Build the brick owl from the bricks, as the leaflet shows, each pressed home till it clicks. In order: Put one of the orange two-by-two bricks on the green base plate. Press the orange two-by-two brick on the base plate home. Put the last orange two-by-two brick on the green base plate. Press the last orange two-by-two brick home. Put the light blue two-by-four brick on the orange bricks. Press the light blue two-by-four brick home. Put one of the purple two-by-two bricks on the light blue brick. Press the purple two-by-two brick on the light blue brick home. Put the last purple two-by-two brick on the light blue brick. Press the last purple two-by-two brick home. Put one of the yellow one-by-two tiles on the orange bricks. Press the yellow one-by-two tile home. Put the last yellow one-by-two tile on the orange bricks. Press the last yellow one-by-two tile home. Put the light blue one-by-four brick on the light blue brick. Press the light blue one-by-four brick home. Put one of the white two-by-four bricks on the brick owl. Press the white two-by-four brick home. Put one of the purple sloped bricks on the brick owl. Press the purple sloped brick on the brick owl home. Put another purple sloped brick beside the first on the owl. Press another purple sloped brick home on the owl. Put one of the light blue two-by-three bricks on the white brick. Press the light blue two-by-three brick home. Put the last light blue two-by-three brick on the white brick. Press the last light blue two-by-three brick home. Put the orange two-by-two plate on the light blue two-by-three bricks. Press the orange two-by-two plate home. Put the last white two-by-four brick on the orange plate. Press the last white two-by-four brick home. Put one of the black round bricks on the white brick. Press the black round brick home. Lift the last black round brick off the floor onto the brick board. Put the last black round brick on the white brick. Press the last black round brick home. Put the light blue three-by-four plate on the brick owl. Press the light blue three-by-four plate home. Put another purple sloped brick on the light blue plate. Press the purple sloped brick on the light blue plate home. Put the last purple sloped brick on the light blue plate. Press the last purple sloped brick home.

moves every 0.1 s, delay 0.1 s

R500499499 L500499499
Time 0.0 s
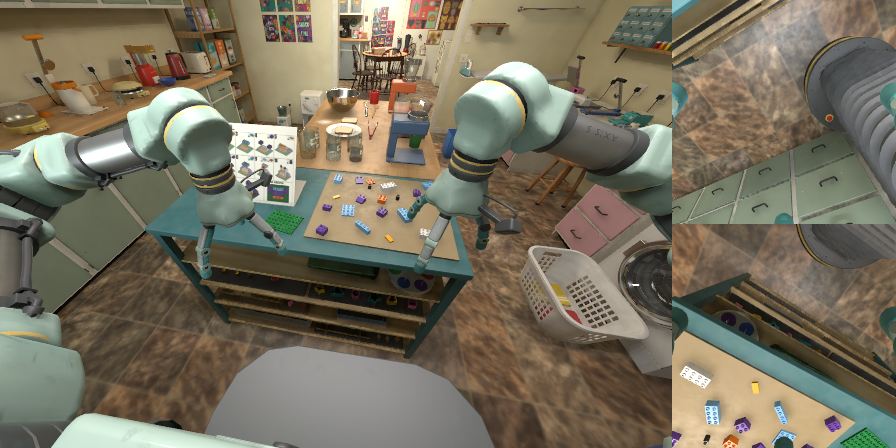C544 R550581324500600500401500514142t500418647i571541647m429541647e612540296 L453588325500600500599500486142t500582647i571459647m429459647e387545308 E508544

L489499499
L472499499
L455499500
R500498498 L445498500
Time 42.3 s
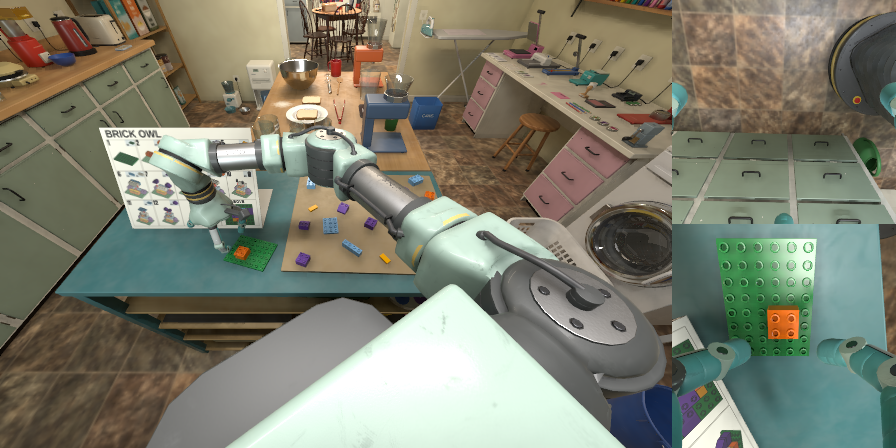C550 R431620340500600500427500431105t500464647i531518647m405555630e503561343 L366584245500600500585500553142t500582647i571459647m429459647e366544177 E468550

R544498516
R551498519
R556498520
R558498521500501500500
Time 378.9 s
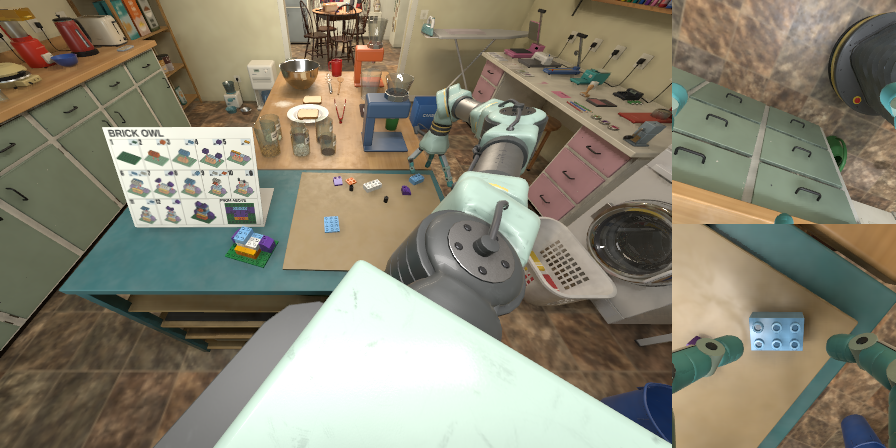C551 R584625414500600500600500498115t500459646i537522647m402557626e585554345 L369584191500600500560500580142t500582647i571459647m429459647e394544127 E446550

R497506497
R495513495
R495516495
R497515497
R499512498
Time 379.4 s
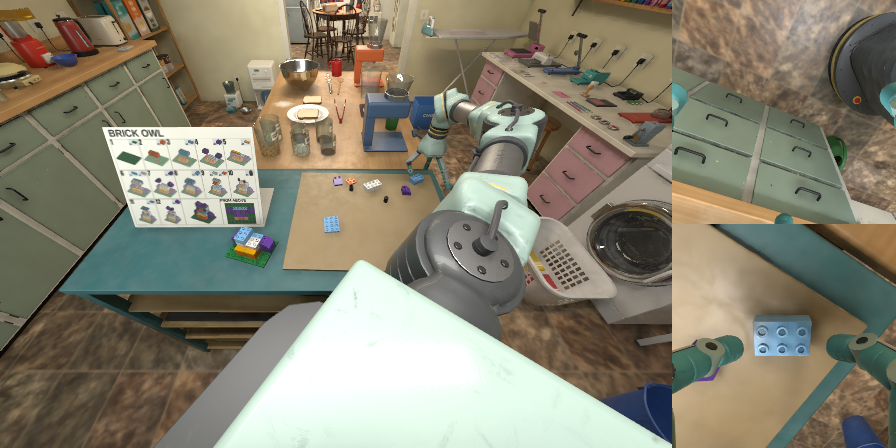C551 R583629414500600500600500498115t500459646i537522647m402557626e585554345 L369584191500600500560500580142t500582647i571459647m429459647e394544127 E446550

R500511499
R501511499
R501510499
R501507499500501500500
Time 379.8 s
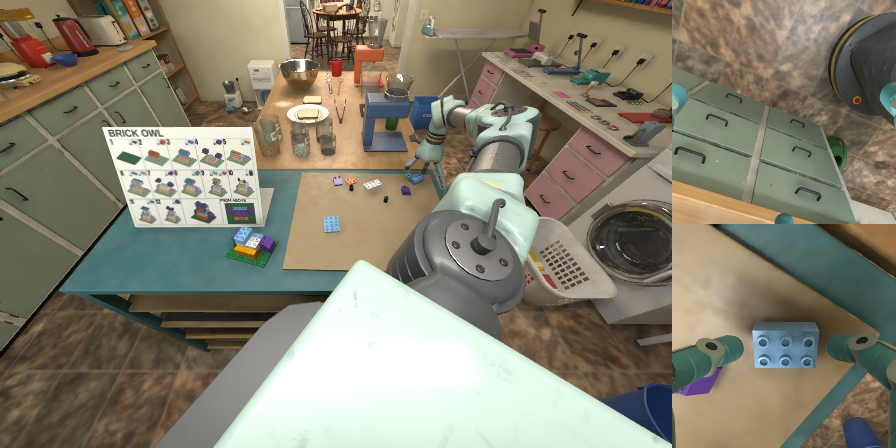C551 R582633414500600500600500498115t500459646i537522647m402557626e583554346 L369584191500600500560500580142t500582647i571459647m429459647e394544127 E446550

hold
hold
hold
R500498498
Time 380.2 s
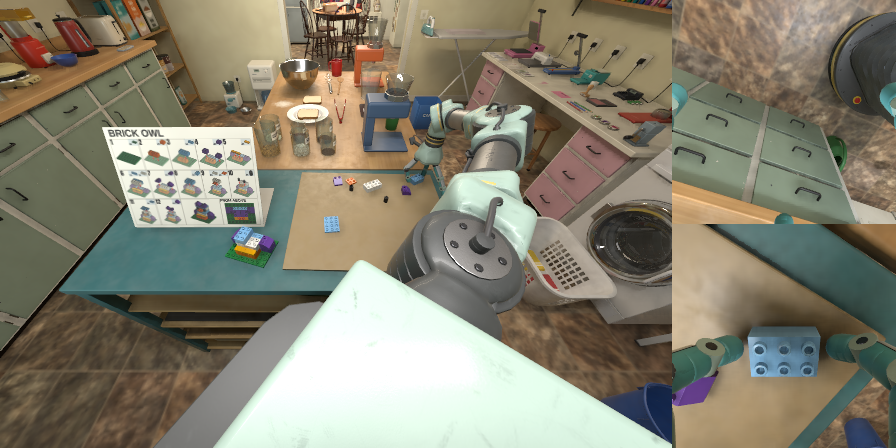C551 R583635414500600500600500497115t500459646i537522647m402557626e582554347 L369584191500600500560500580142t500582647i571459647m429459647e394544127 E446550

hold
hold
hold
Rt500507500i491494500
hold
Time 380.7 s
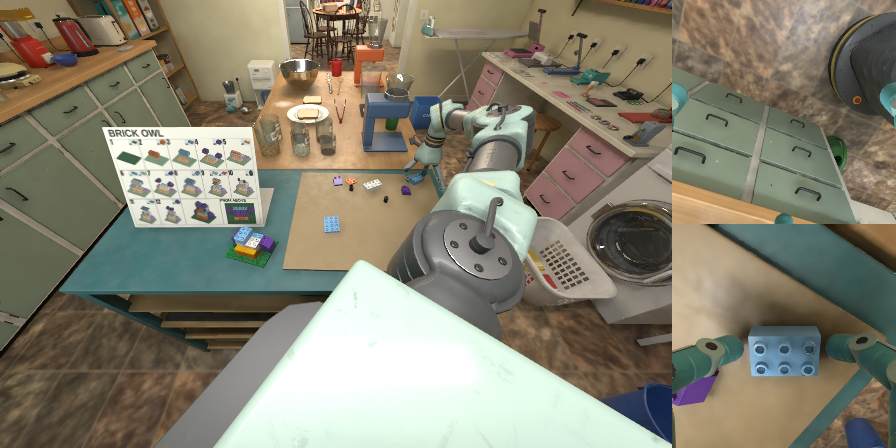C551 R582635414500600500600500497113t500460646i535521647m402557626e583555346 L369584191500600500560500580142t500582647i571459647m429459647e394544127 E446550

Ri491494500
Rt500503500i491495500
Rt500506498i491495500
Rt500510497i491494500
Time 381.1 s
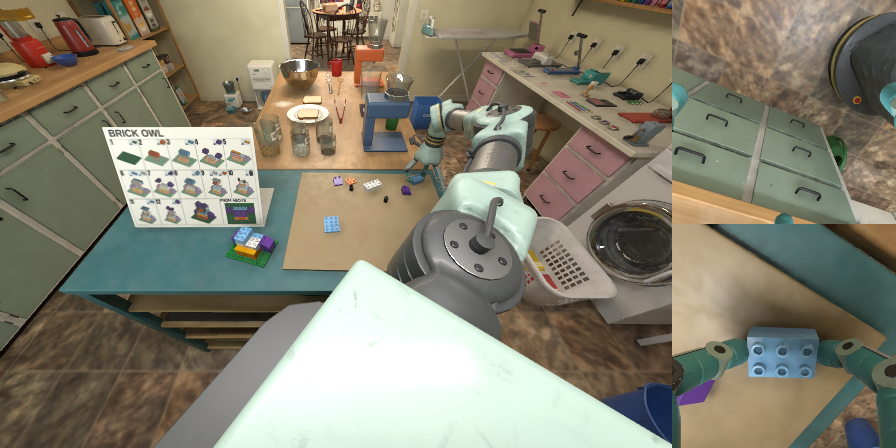C551 R582635414500600500600500497105t500464646i527517648m402557626e583554346 L369584191500600500560500580142t500582647i571459647m429459647e394544127 E446550

Rt500511496i491492498
Rt500513496
hold
Rt500512497
hold
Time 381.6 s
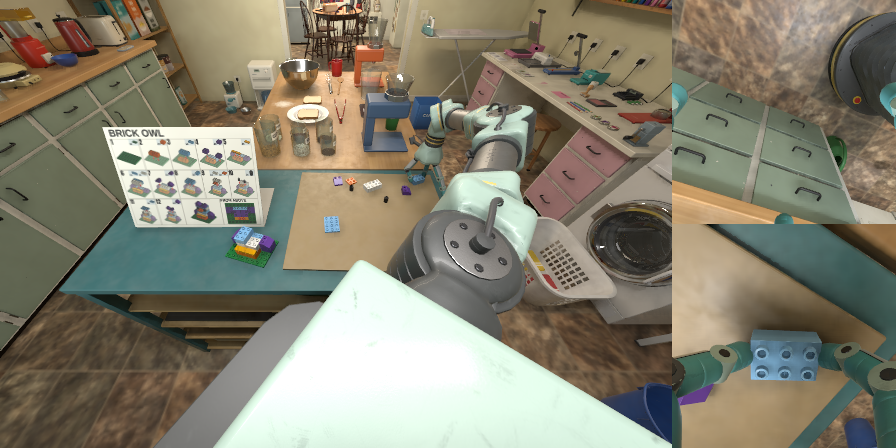C550 R578636421500600500600500500102t500468645i526520649m402557626e580556354 L371585192500600500558500582142t500582647i571459647m429459647e397545130 E446550

hold
R501498499
R501496499
R501492499
R500488499
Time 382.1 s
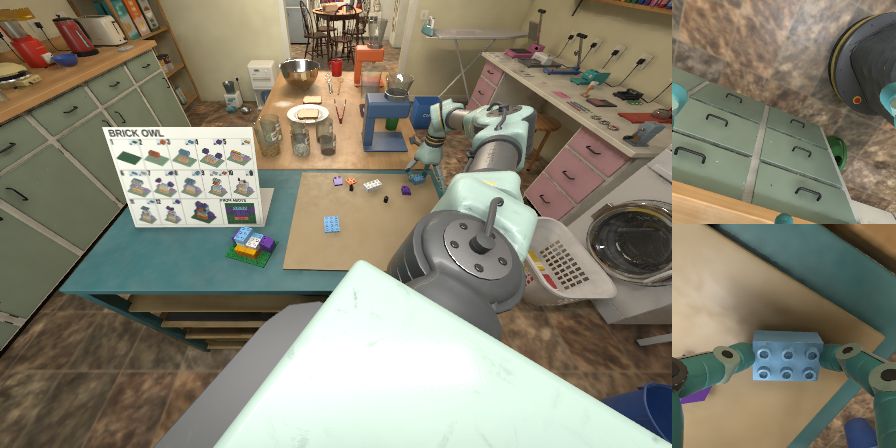C551 R583634414500600500600500497102t500469645i526521649m402557626e583554346 L369584191500600500560500580142t500582647i571459647m429459647e394544128 E446550

R499484499
R500480498
R500478498
R501477498
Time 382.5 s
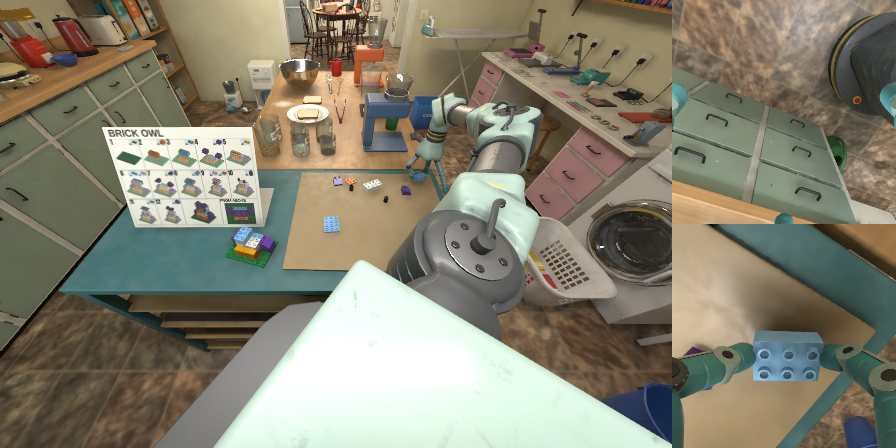C551 R582629414500600500600500497102t500469645i526521649m402557626e585554345 L369584191500600500560500580142t500582647i571459647m429459647e394544127 E446550

R500482499
hold
hold
hold
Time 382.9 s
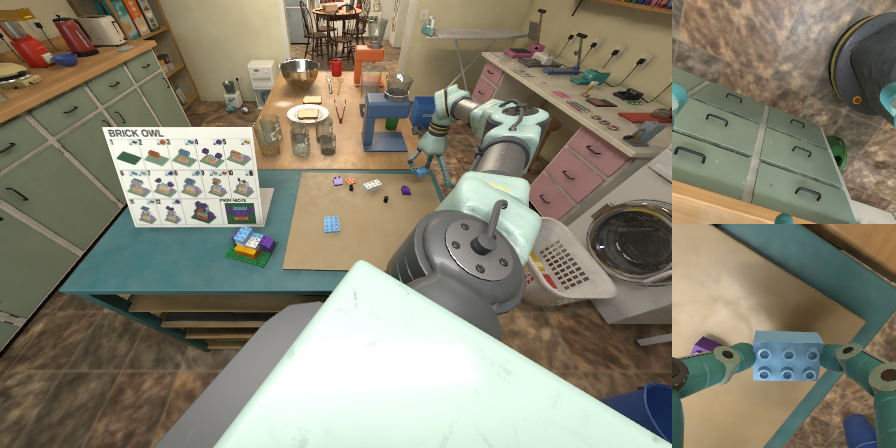C550 R578627421500600500600500500102t500469645i526521649m402557626e583555352 L371585192500600500558500582142t500582647i571459647m429459647e397545130 E446550

R501498499
hold
R500498498
R494495495500498500500
R488492491500497500500
R480488486501496500500
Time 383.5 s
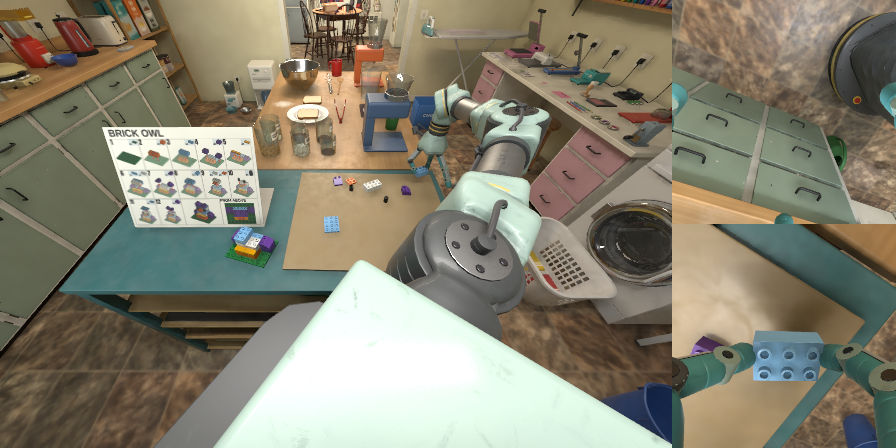C551 R582625413500600500600500498102t500469645i526521649m402557626e586554344 L369584191500600500560500580142t500582647i571459647m429459647e394544127 E446550

R473485482501495500500
R465481478501494499500e514504488
R460480474500492499500
R455484471500492500500
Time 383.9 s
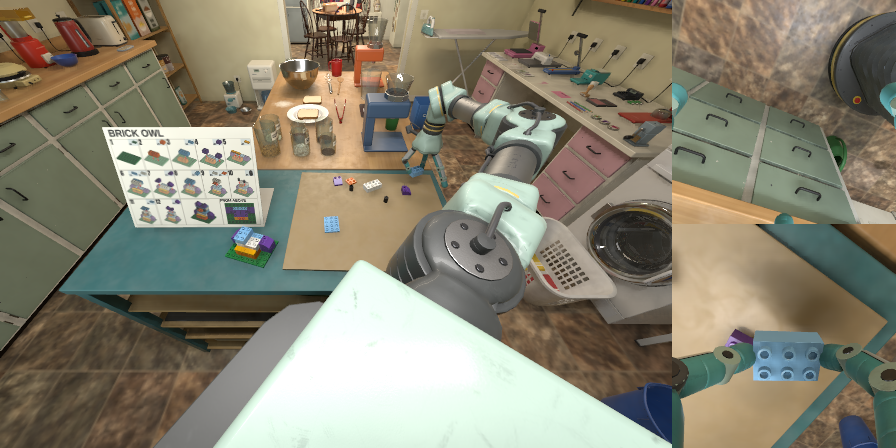C551 R573621408500600501600500504102t500469645i526521649m402557626e591554339 L369584191500600500560500580142t500582647i571459647m429459647e394544127 E446550

R452489470500491500500
R450494468500491500500
R450497467500491500500
R449498467501491500500
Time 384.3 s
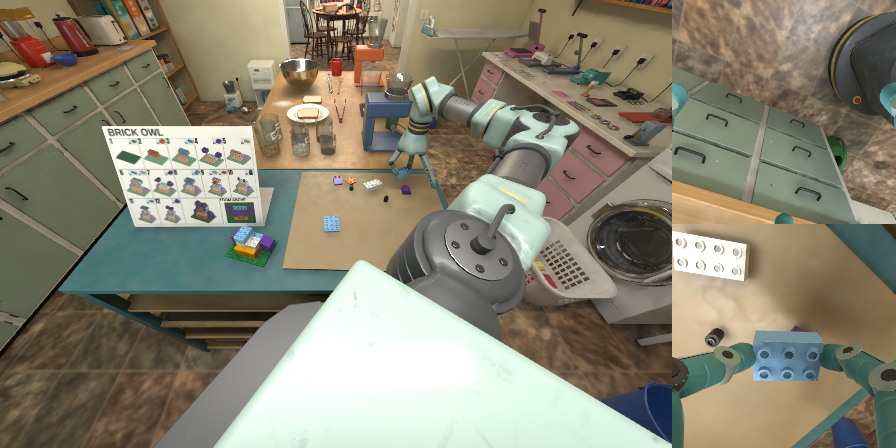C551 R558617399501600501599499513102t500469645i526521649m402557626e593554338 L369583191500600500560500580142t500582647i571459647m429459647e394544128 E446550

R449498467501491500500e493502505
R448498467500491500500
R449498467500491500500
R449499467500491500500
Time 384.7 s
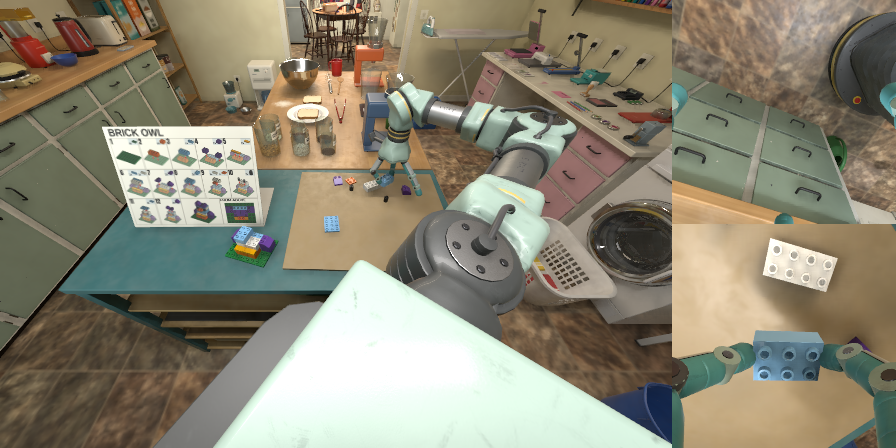C551 R542617390501600502597498523102t500469645i526521649m402557626e591554340 L369583191500600500560500580142t500582647i571459647m429459647e394544128 E446550

R449499467500491500500
R449499467500491500500
R449498467500491500500
R450498468500491500500
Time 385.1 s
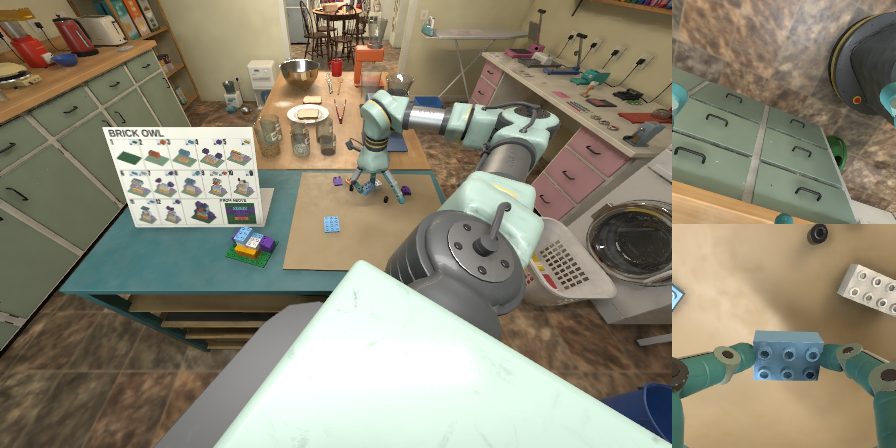C550 R522619386502600503594498535102t500469645i526521649m402557626e582554353 L371585192500600500558500582142t500582647i571459647m429459647e397545130 E446550

R450498468500491500500
R450498468500491500500
R450498468501491500500
R450499468501491500500
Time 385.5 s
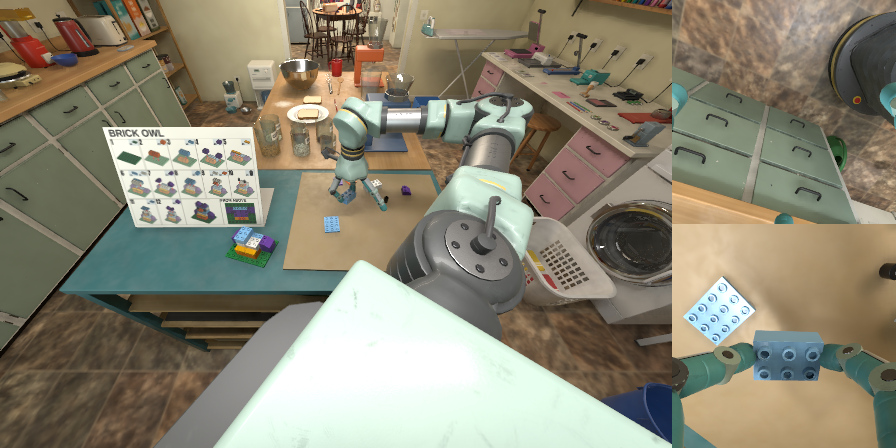C550 R506619376502600503590497544102t500469645i526521649m402557626e572552359 L371585192500600500558500582142t500582647i571459647m429459647e397545130 E446550

R450499468501491500500e452491521
R450499468500491500500
R450499469500491500500
R449499470500490500500
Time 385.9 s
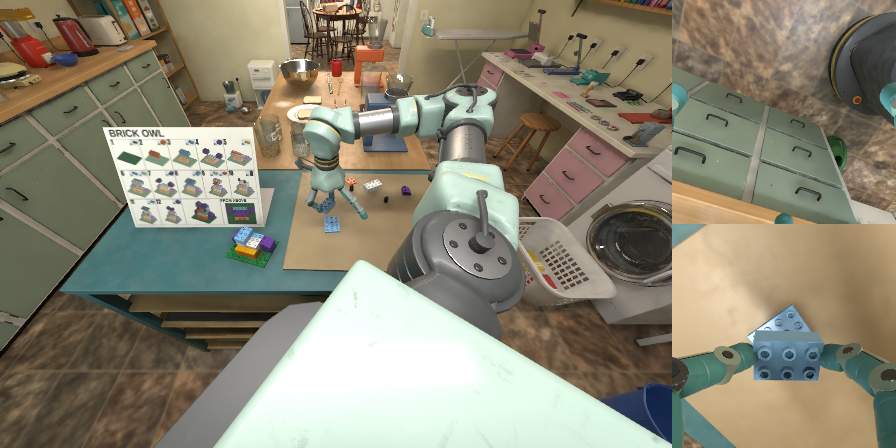C550 R490619366502600505585496552102t500469645i526521649m402557626e557550366 L371585192500600500558500582142t500582647i571459647m429459647e398545130 E446550

R448499472500490500500e439492514
R447498474500491500500
R446498475501491500500
R446498476501491500500
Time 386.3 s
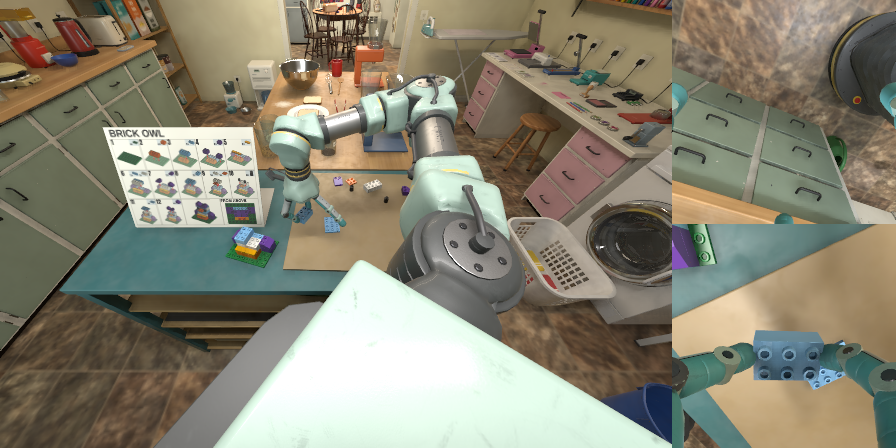C550 R474619357502600505579495561102t500469645i526521649m402557626e538547369 L371586192500600500558500582142t500582647i571459647m429459647e398546130 E446550

R447498475500491500500
R448499476500491500500
R450500476500491500500
R455503478501492500500
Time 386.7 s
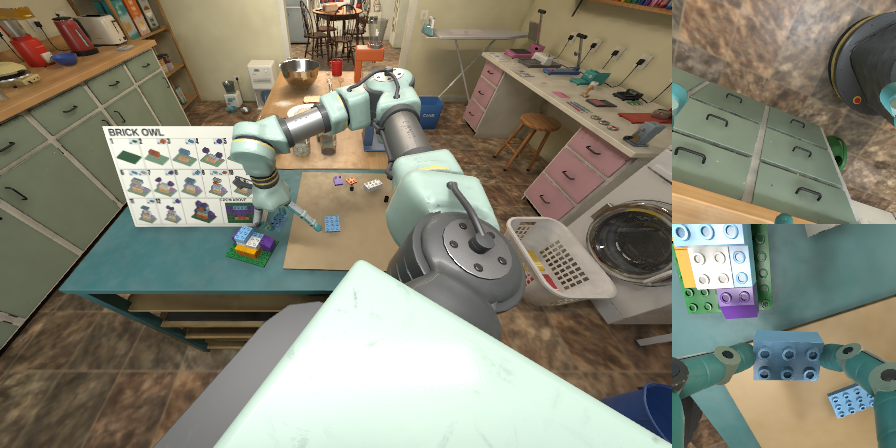C551 R460617345502600506575495566102t500469645i526521649m402557626e522544363 L370584191500600500560500580142t500582647i571459647m429459647e394544127 E446550

R463506482501493500500
R474511487
R485514493
R494512497
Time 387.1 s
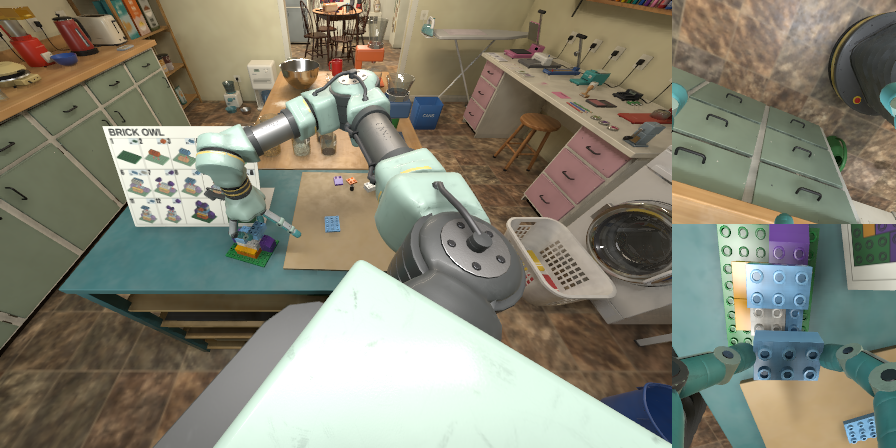C551 R448619340503600507570493571102t500469645i526521649m402557626e510546362 L370584190500600500560500580142t500582647i571459647m429459647e395544127 E446550

hold
hold
hold
hold
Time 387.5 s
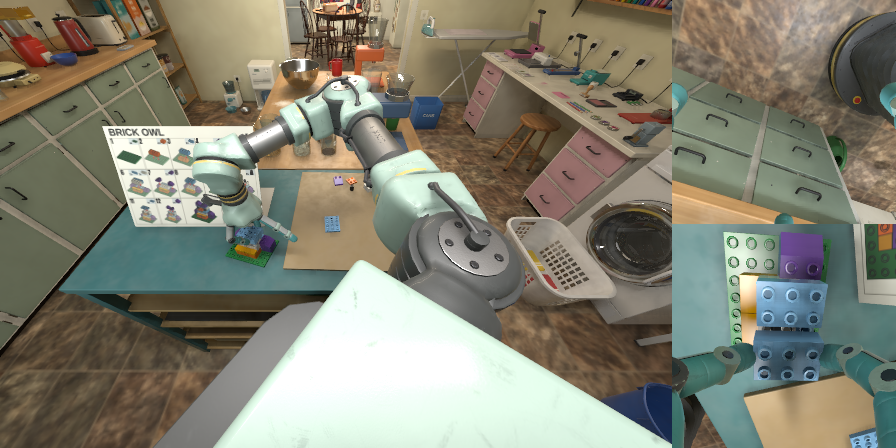C551 R447622340502600507570494571102t500469645i526521649m402557626e509547361 L370584190500600500560500580142t500582647i571459647m429459647e395544127 E446550

hold
hold
R502499500
R503500501
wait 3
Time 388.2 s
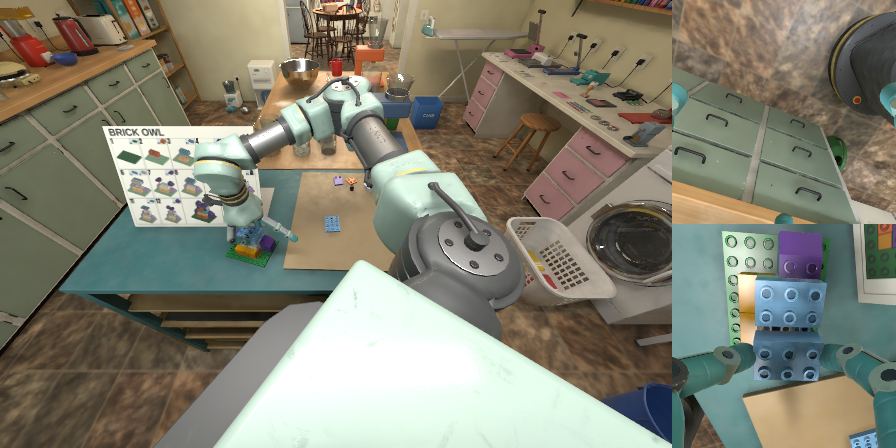C551 R447622340502600507570494571102t500469645i526521649m402557626e510547362 L370584190500600500560500580142t500582647i571459647m429459647e395544127 E446550

hold
R500500500
R500501500
R499502500
R499503500
R498503501
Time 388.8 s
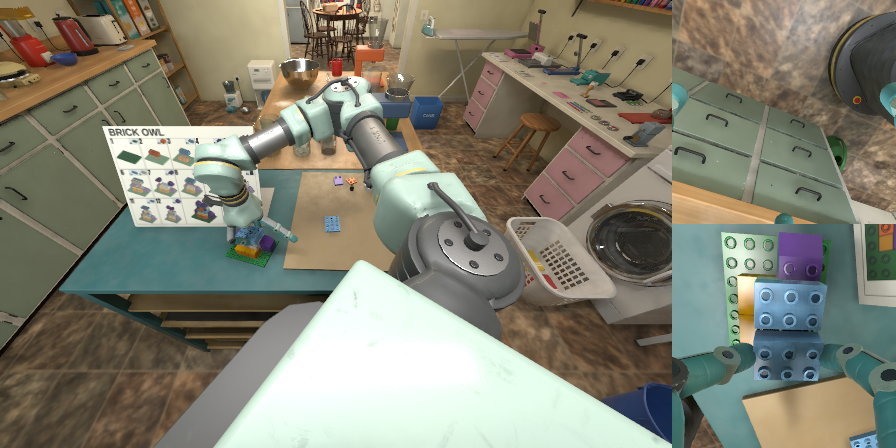C551 R447623340502600507570494571102t500469645i526521649m402557626e509548361 L370584190500600500560500580142t500582647i571459647m429459647e395544127 E446550

R498503501
hold
hold
hold
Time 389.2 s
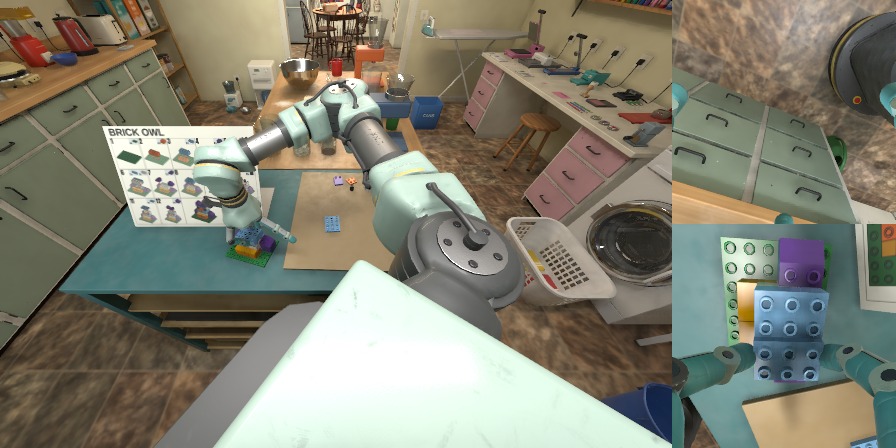C551 R446624340502600507570494571102t500469645i526521649m402557626e509548361 L370584190500600500560500580142t500582647i571459647m429459647e395544127 E446550

hold
R502500500500499501500
hold
R502501500
hold
R502501500
